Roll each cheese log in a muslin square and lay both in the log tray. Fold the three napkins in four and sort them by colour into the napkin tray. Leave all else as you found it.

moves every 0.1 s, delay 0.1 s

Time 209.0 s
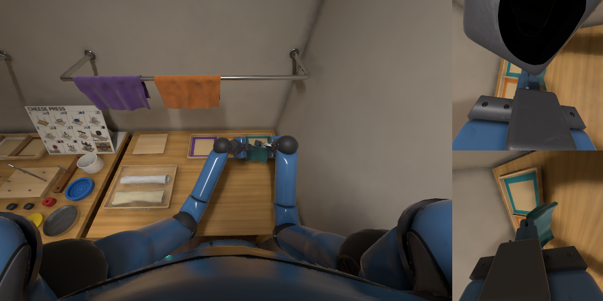C553 R553656370499582558502558418003e551652269 L531654369563563545502557418004e460647276

Re500517513 Le503517507
Re500516513 Le503516507
Re500514511 L500500500e503514506
R500500500e500511510 Le502512505
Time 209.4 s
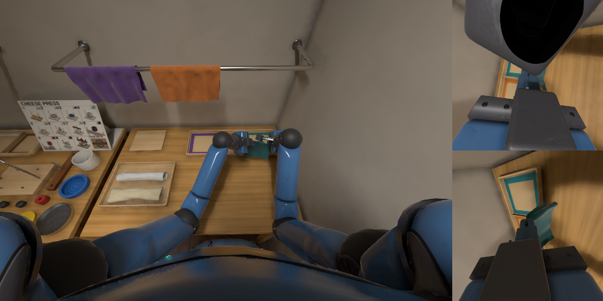C553 R553647370499582558502558418003e552650274 L531646368563563545502557418004e462645278

Re500509508 Le502510505
Re500507507 Le502508504
hold
Re500504503 Le501504501
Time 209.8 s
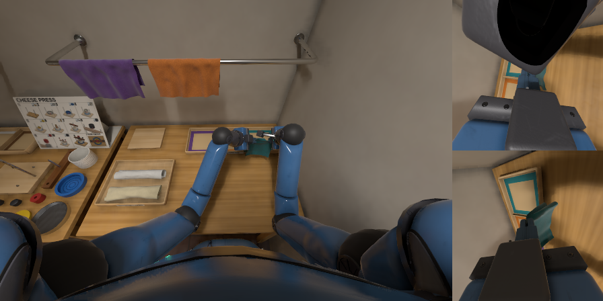C553 R553643370499582557502557418003e552649277 L531642369563563545502557418004e462645280

hold
hold
R500500500
hold
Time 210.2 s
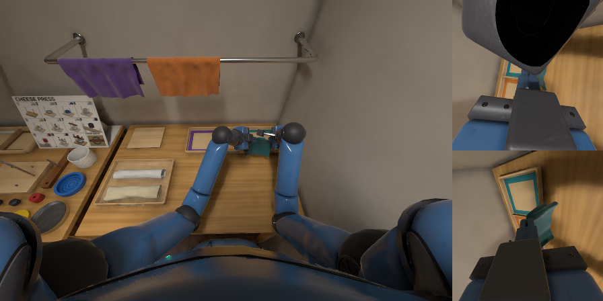C553 R553642370499582557502557418003e552649278 L531641369563563545502557418004e463644280

hold
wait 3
R501500501 L502502501501501500500
R502501503 L504503503
R504500508 L505502509
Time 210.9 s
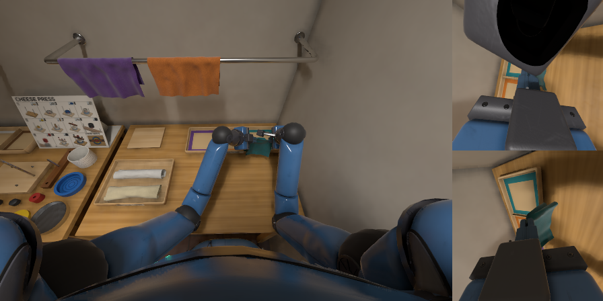C553 R553642370499582557502557418003e552649278 L532641369563563545501557418004e463644280

R507500514 L507500515501500501500
R509501520501500500500 L509500520
R510501524502500500500 L511500524502500500500
R511500527502500500500 L510500526
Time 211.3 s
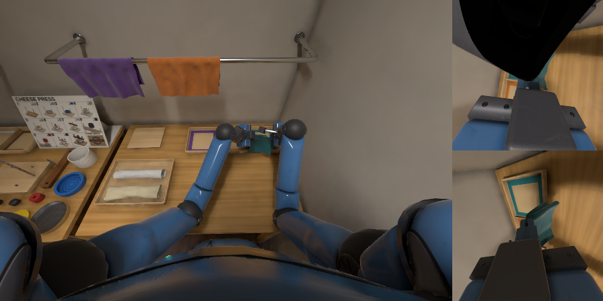C553 R556643378499581558502558419003e553647283 L535642376563563546501558419004e466640287

R511499528502500500500 L510500527502500500500
R510500527503500500500 L510500527503500500500
R509500527504500500500 L509500527503500500500
R508500527504500500500 L508500527503500500500
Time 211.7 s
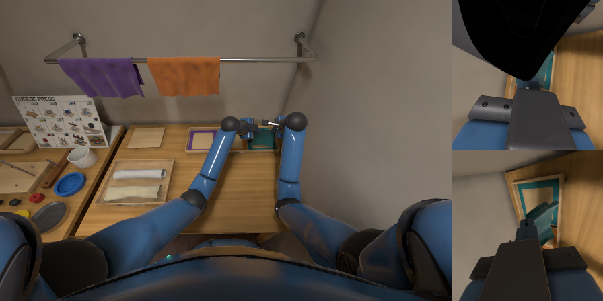C553 R561643390499579561502561421003e555643290 L540642388563561548500561421004e469634294

R507501527503500500500 L508501527504500500500
R507501528504500500500 L506501528504500500500
R506502529504500500500 L505501529504499500500
R504502528504500500500 L504501529505499500500
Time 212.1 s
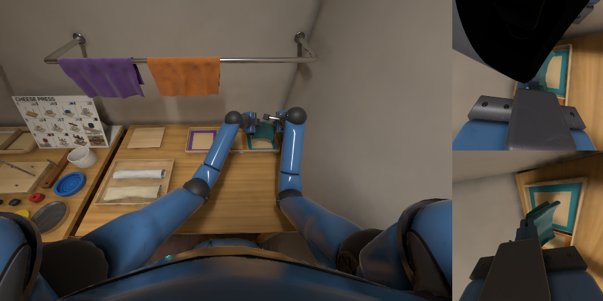C553 R564644402499576565502565424003e557639296 L543643401563559550500565424004e472626302

R503501528505500500500 L502502528505500500500
R501502528505500500500 L500503528505500500500
R500504528506500500500 L499504528505500500500
R499507528506500500500 L499507528506500500500
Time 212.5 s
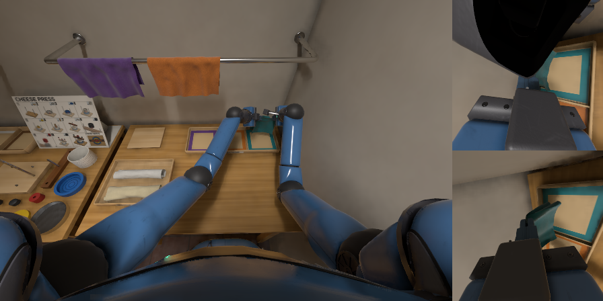C553 R565645415499572570502570428003e557635302 L544644413563555555500570429004e474617310

R499510526506500500500 L499509526506500500500
R499510519505500500500 L499511519505500500500
R499511511504500500500 L500512513
R499511508503500500500 L499512509503499500500
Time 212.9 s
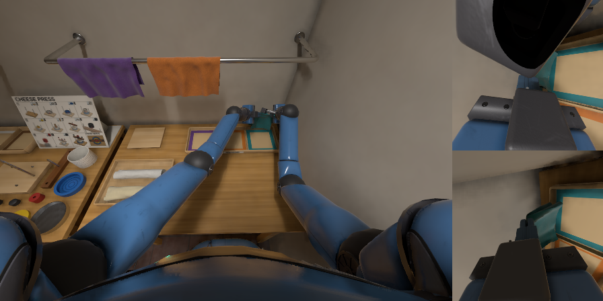C553 R565649425499566575502575434003e557633304 L544649423564550558500575434004e476604317

R499515501502500500500 L498514502
R499519492 L499521491
R500517484 L501517484500500501500
R501508480 L501509480
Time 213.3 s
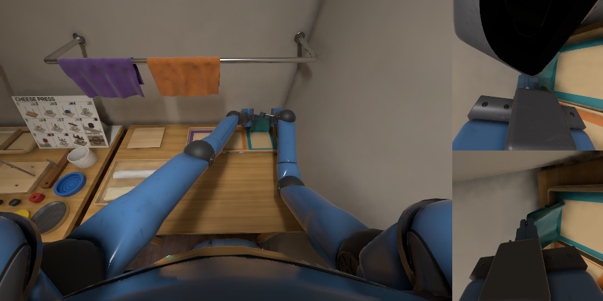C553 R565657424499565576502576435003e557636300 L544656422563550560501577436004e475608315

R501503478499500500500 L501502479499500500500
R501504476 L501503476
R501506474498500500500 L500505475499500500500
R501508477 L500508477498500500500
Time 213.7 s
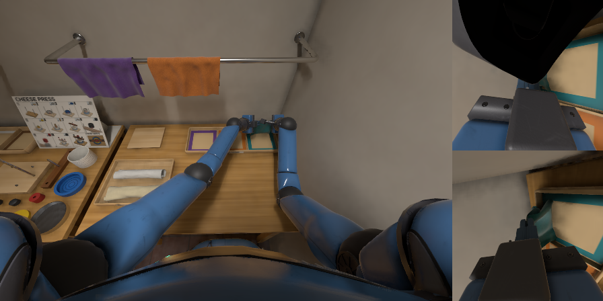C553 R566659414499565576502576435003e557642292 L544658413563551559500576435004e473624304

R501509483498500500500 L500508483497500499500
R500508489497500500500 L500507489
R500505494 L500505493498500500500
R500502498 L500503497
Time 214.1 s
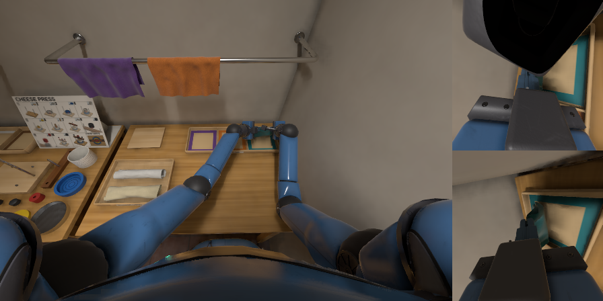C553 R566662408499568573502573432003e556644288 L544661406563552557501574432004e472628300

R500500499 L500501499
hold
hold
R500500496499500500500 L500500496
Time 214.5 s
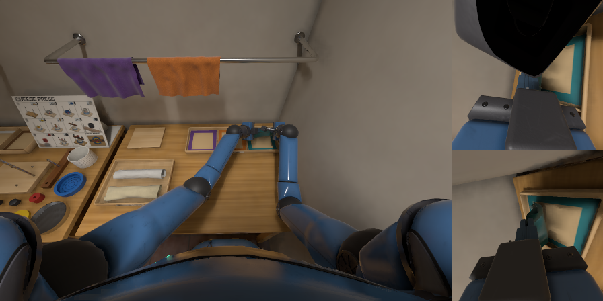C553 R566663407499568573502573432003e556645287 L544662405563553557501573432004e472628300

R500500491498500500500 L500500492499500500500
R500502485497500500500 L501502486497500500500
R499505482496500500500 L501505481496500500500
R500511483495500500500 L500511482495500500500
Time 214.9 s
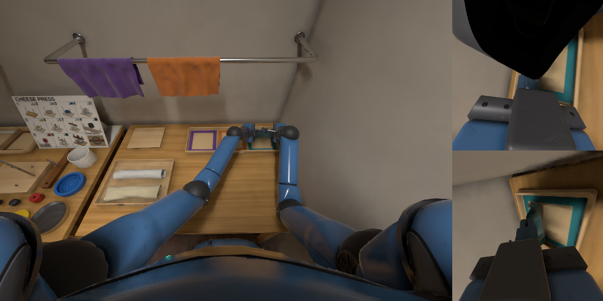C553 R566664402499571571502571429003e556646285 L544663401563554555501571430004e471631297

R500516485495500500500 L500516486495500500500
R500519487494500500500 L500519488494500500500
R500520488494500500500 L500520488494500500500
R501520489494500500500 L500519489495500500500
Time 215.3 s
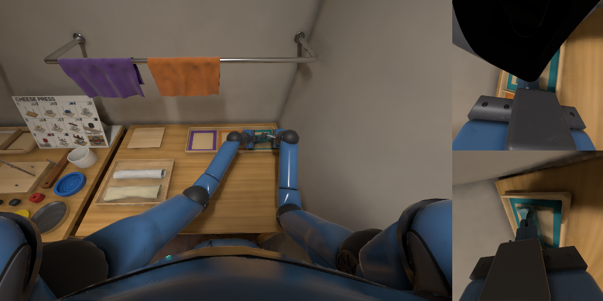C553 R566672395498577564502564423003e556648281 L544671394563559550501564423004e470634293

R501518489495500500500 L500518490495500500500
R500513492496500500500 L500514493496500500500
R500510495497500500500 L500510495497500500500
hold
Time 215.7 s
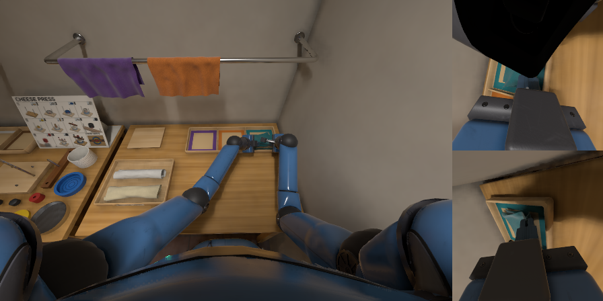C553 R566678392498581559502559419003e556648280 L545677391563562547501559420004e470635293

hold
hold
R500499497497500500500 L499499497497500500500
R501499495494500500500 L499499495494500500500
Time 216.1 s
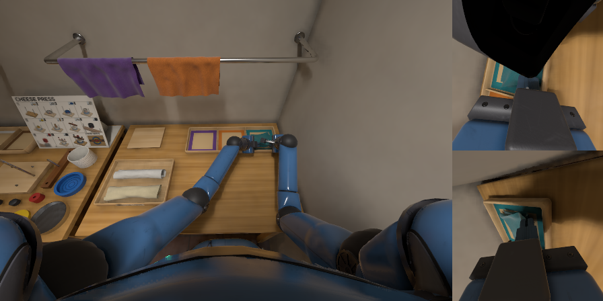C553 R566679391498582557502557418003e556648280 L544678390563563545501558418004e470635293

R501499494493500500500 L499499495493500500500
R502499495494500500515 L499498496494500500514
R501498500496500499500 L499496501496500499500
R500495504 L498495505
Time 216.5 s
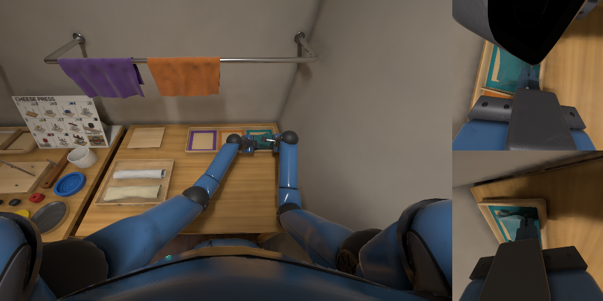C553 R567678390499586551502551414004e556647282 L544677388563566540501551414004e470634294

R500493502 L497495503
R500490497 L495495498
R500483491502500501500 L491490493
R500476486505499501503 L488485491501500501500
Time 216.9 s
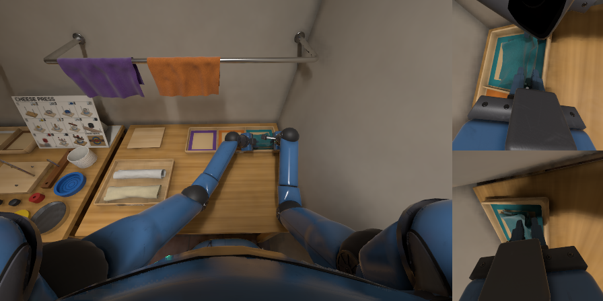C553 R566673389499586551502551414018e556647283 L541674388563566539501550413018e468635293

R500471485509498500500 L487482490505499504500
R500470485514498501503 L486482490510497507504
R499473484517498501500 L487482488513496508500
R498476481517498501500 L488481487513496509500
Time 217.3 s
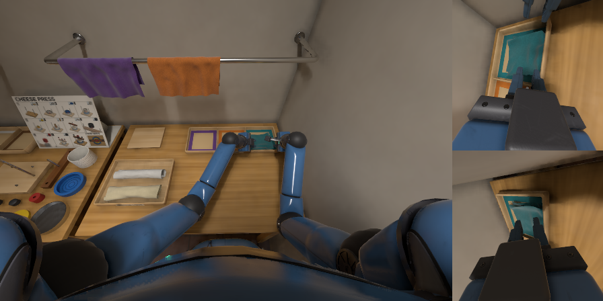C553 R566661382496575566504566425024e556651271 L536666384556566550499561421022e466641285

R496479478517497501500 L488482486513496509500
R494482475517497501505 L489484485513496509504
R492485475516498501500 L489486483513496508500
R491488476514498501500 L490485482514497508500
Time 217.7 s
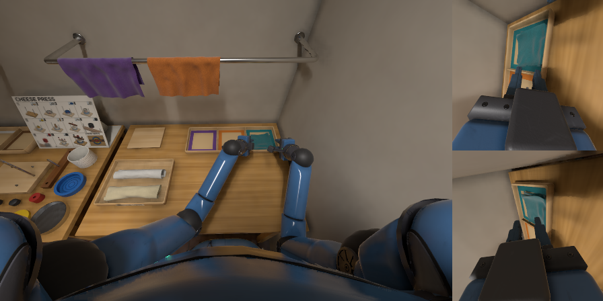C553 R564653372492556582505583444029e552655253 L530659377544561566495575434026e463647274

R493493481510498501500 L490486480514497509500
R496496488506499501500 L491487480513496509504
L492489481511496508500
R500500499501500500500 L493491482510497506500
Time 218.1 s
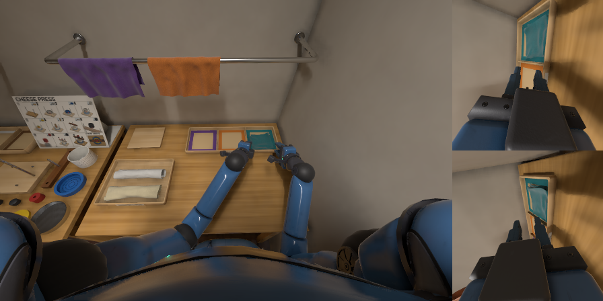C553 R562650366490547588505588453029e550655243 L526653369533552579487585449030e460651264

L495494487507498504500
L498497492504498503500
L499498496
L500499499501500500500
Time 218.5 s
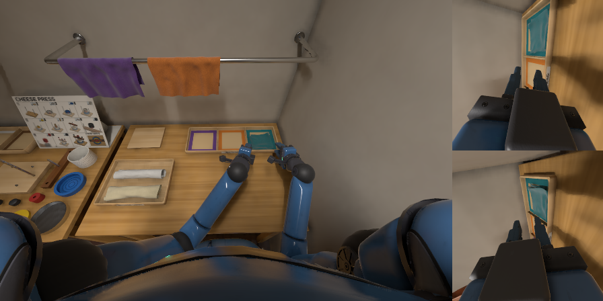C553 R562650366491547588505588453029e550655243 L525651364528547583484588455030e458652259

hold
hold
hold
R499495500e500496500 L500496500e500496500
R500488500e500488500 L500488500e500488500
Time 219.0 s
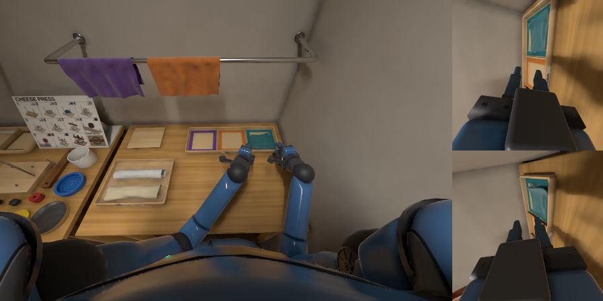C553 R562651366491547588505588453029e550655243 L525651364529547584484588456030e458652259

R500480500e500481501 L500480500e500481500
R500475500e500479502 L500475499e501478501
R500474500e500479502 L500474499e501479501
R500477500e500480501 L500477500e501479501
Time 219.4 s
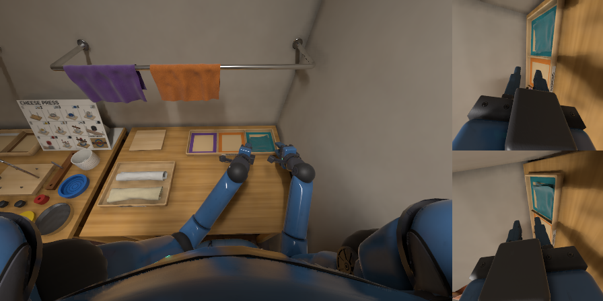C553 R562649366491547588505588453029e550654243 L525650364529547584485588456030e458651260

R500480500e500480500 L500480500e500480500
R500480500e500480500 L500480500e500480500
R500480500e500480499 L500481500e500480500
R500483499e500480498 L500483500e499480499
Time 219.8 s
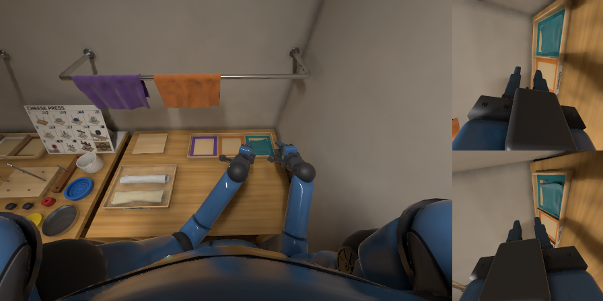C553 R562649366491547588505588453029e550654243 L525649364529547584485588456030e459651260

R500490499e499483497 L499489500e498484498
hold
L500500500
hold
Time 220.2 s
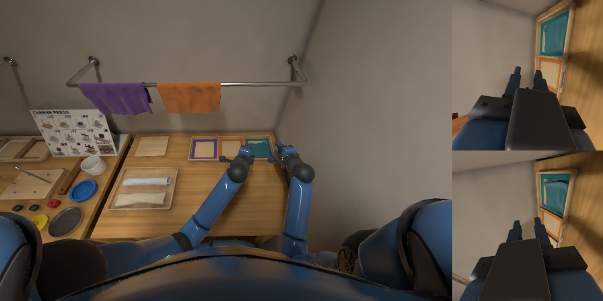C553 R562651366491547588505588453029e550655243 L525651364529547584484588456030e458652259

hold
hold
R497498500501500500500 L496498499
R494498500502500500505 L490498499501500500504
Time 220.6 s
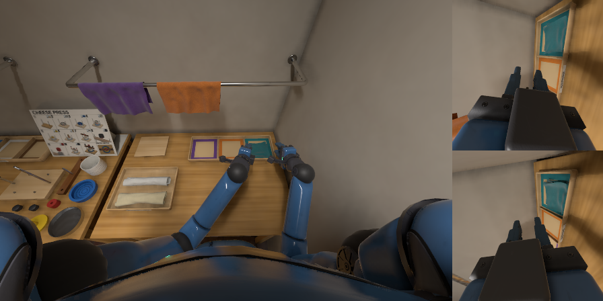C553 R562651366491547588505588453029e550655242 L524651364529547584485588456030e458652259

R490499500502500501500 L482499499502500500500
R486498500503500501503 L474498499503500499500
R479497500504500500500 L464498499504501498500
R475496500506501500500 L458497499505501498500
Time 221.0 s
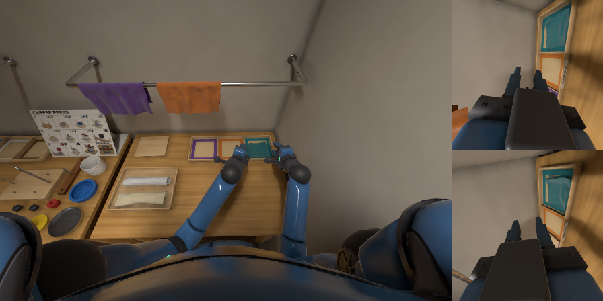C553 R556650366490543590505590457034e550655239 L515650364530544585485590459034e451654253

R473495500507501501500 L456495499506501498500
R472495500507500501500 L456494499507501498500
R471495501508500501500 L455494500508499497500
R469494502509499501504 L455494501509498497503
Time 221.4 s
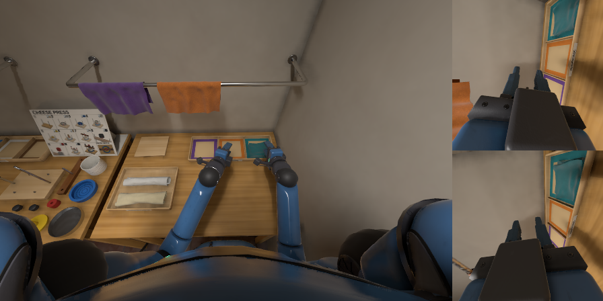C553 R545648366491534594504594466032e551655235 L496648364532535588488594468034e443655243

R467493503510496501500 L455493502510496497500
R466493503511494502505 L454492502511493497504
R465492503512493502500 L456492502512491497500
R465492503513491502505 L458491503512490497504
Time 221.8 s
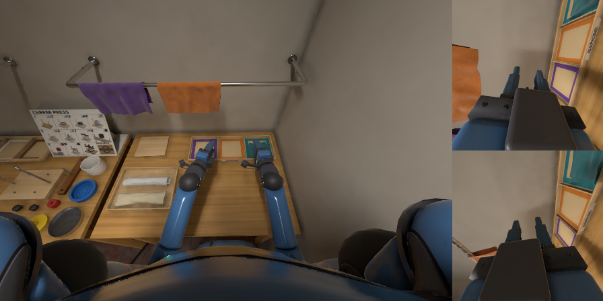C553 R530645368485519597503598482037e553654234 L476645364527519594494598482038e441655233

R464492504513491503500 L459491504513489497500
R463492505513491504500 L461491505514489498500
R462491506514491504500 L464490506514491498500
R463490506514492504504 L465490506514492498504
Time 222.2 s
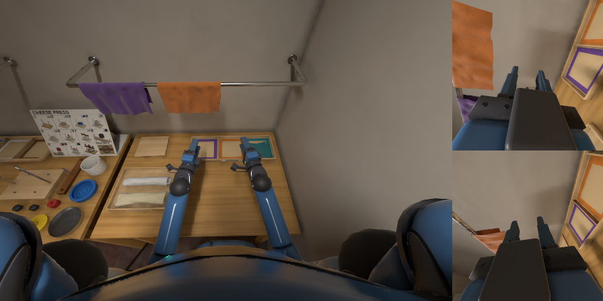C553 R514641370471498596499600502039e553655239 L459641366512499599500600502040e442654230

R464489506514493505500 L467490507515492499500
R465488507514494506500 L470489508516493500500
R469488508515495506500 L474488509516494500500
R473488508515496506500 L477487509516495500500
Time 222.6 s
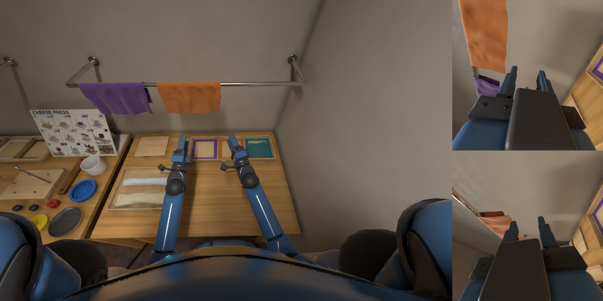C553 R499637373463475590490597523043e550655248 L445636369502476597500597524044e443655234

R477487509515497506500 L481486510517496500500
R482485510515498506500 L485486511517497500500
R485484511514500506500 L488485512516497500500
R488485512514503506500 L490485512515498500500
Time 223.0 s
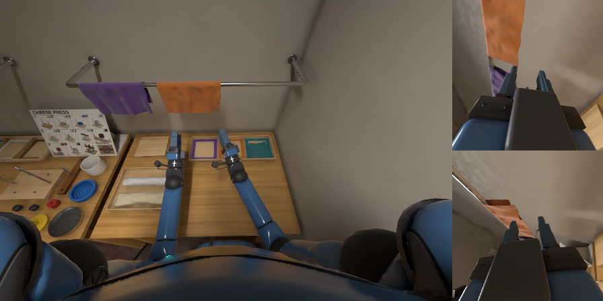C553 R490631377464452580481588544043e544654260 L438631374497452588498588548044e443655244

R491486511513508505500 L493486511513498501500
R494487510511511504500 L495487510511499501500
R496488509509510503500 L496489509510500500500
R497489507508507503500 L497490508509500500500
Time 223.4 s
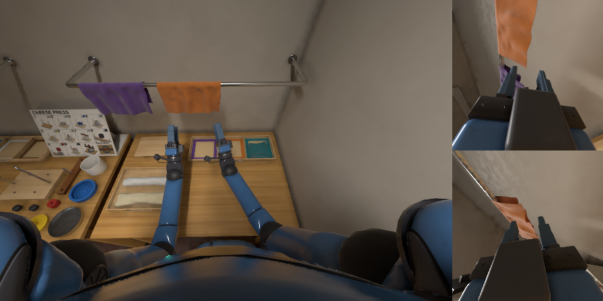C553 R486625382477436573482576562043e537650271 L435625379495436577496577564044e442654256

R499492505506504502500 L499492506506500501500
R500495504504502501500 L500495504504500501500
hold
hold
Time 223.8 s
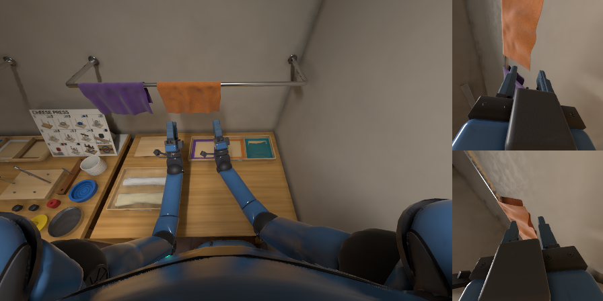C553 R485622384483429569483571569043e534648275 L434622381496430571496571570044e442653261

hold
hold
hold
R500496503 L500496503
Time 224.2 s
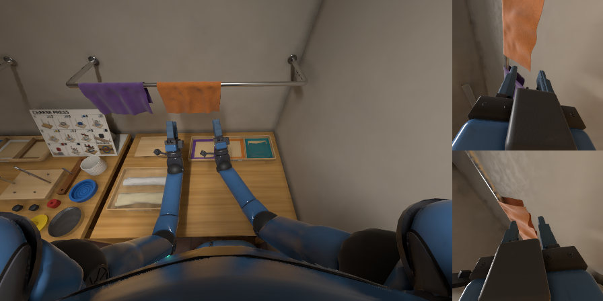C553 R486622384483429569483571569043e534648276 L434622381496430571496571570044e442653261

R500491506 L500493506
R500487509 L500489509
R499486511 L500486511
R500485512500501500500 L499485512
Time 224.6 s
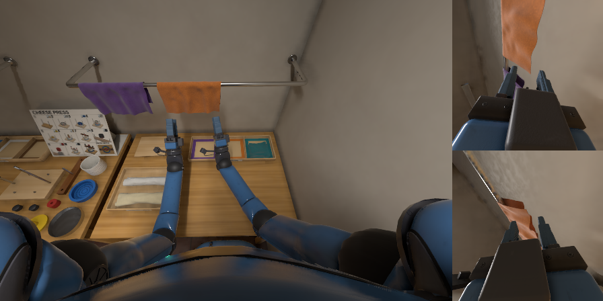C553 R485618387483429568483571569043e533647278 L434618384496430571496571570044e442652264

R500485511 L499486511
R500486509 L499488509
R500490507 L500491507
R500494503
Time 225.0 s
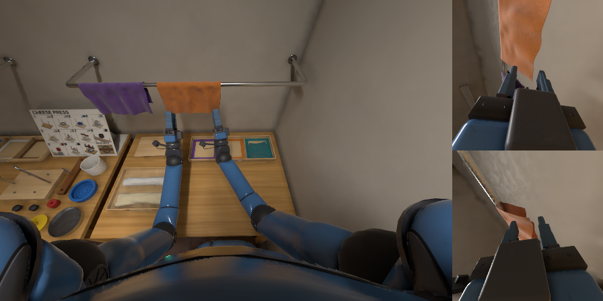C553 R485612392483429569484571569043e532645281 L434613389496430571496571570044e441651268

hold
hold
R500500500500500500460 L500499500500500500460
R500500500500500500460 L500499500500500500460
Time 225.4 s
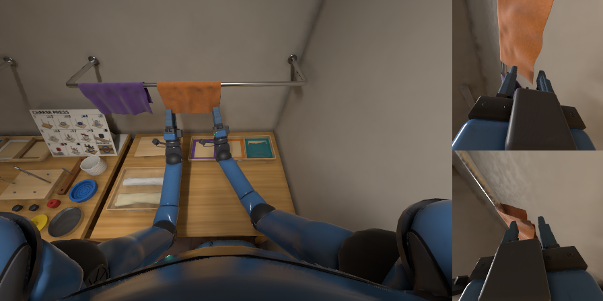C553 R485611392483429569484571569043e532645281 L434612389496430571496571570044e441651268

R501499500500500500460 L500500500500500500460
hold
R500500499500500500470 L500500499500500500465
hold
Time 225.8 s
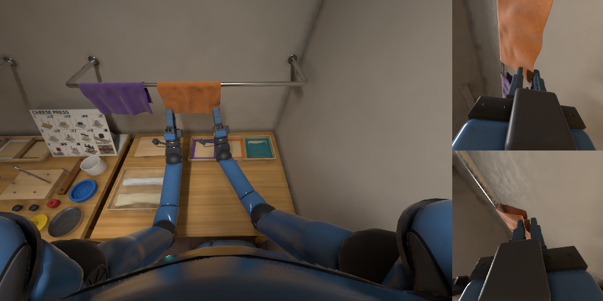C553 R486611392483429569484571569007e532645281 L434612389496430571496571570007e441651268

hold
hold
hold
hold
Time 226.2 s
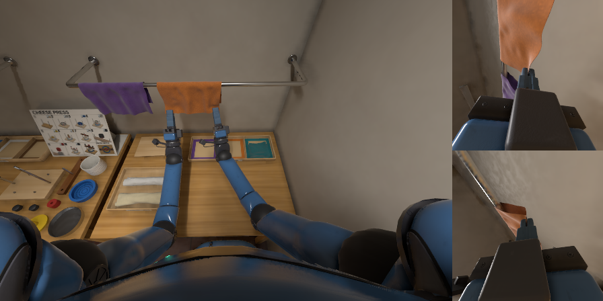C553 R485611392483429569484571569002e532645281 L434612389496430571496571570002e441651268

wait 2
R500500498 L500498498
R501500494499500500500 L500497494499500500500
R501499489497499499500 L501496489497500499500
R502497483496497499500 L501496484496500499500
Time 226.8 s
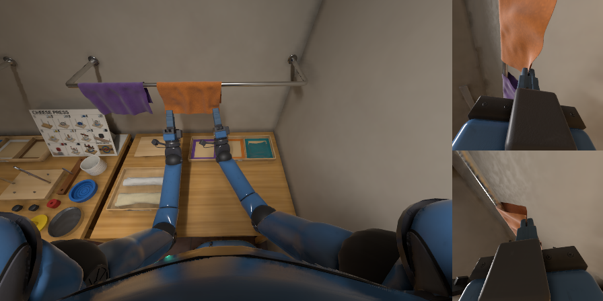C553 R486611390482431570484572567002e533647278 L434611387496431573496573569002e442652264

R503496478494495499500 L501496478494500500500
R503497475493493498500 L501496474493500500500
R502497474493491497500 L502496474492500500500
R502498475492490497500 L502498475492499499500
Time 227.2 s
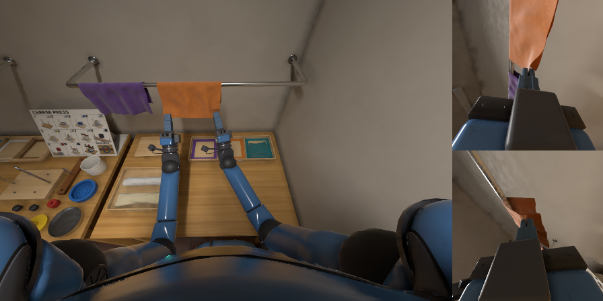C553 R487610381475438574480578559002e538651269 L434610378495438578496579562002e442654255

R503499475492490496500 L502499476491499499500
R504500475491491496500 L503500476490500500500
R506500474490494496500 L504500476489501499500
R506500473490497495500 L504501475489501499500
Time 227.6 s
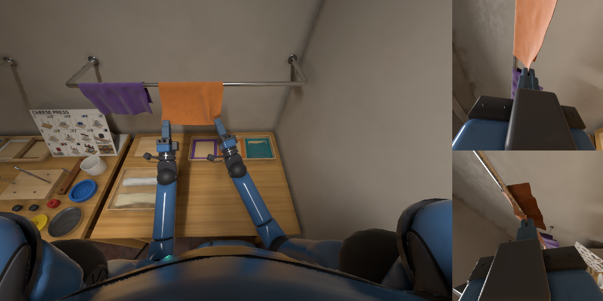C553 R488610369460452578478588543002e547655253 L436610366495453588497588547002e443655237

R506502472490498494500 L505501475488501500500
R507503473489499494500 L507502475488501500500
R510504474489499494500 L508504475488502499500
R511505474490500494500 L510505475488502499500
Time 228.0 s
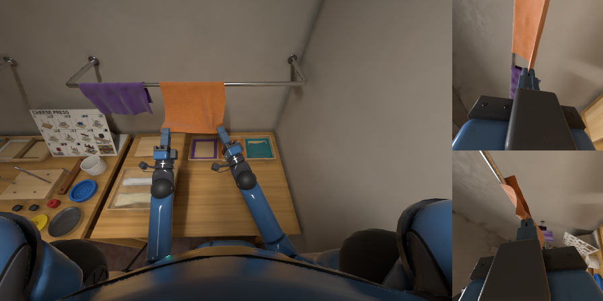C553 R491611358456467583485594529002e552655243 L438611357495467594498594533002e444654227

R512507475490500495500 L513507476489503500500
R514509477490500495500 L515510478489504500500
R516512479491501495500 L516512479490505500500
R517514480492502495500 L517514480490505500500
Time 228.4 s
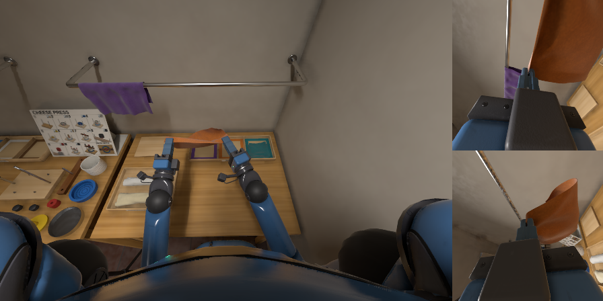C553 R498615346454486588494599513002e559653229 L444615345501486599500599514002e443650211

R517515482491502496500 L518515482490505500500
R518516483491502496500 L518516483490505501500
R518519484491503495500 L518519484489506501500
R518521485491504495500 L518520485490506501500
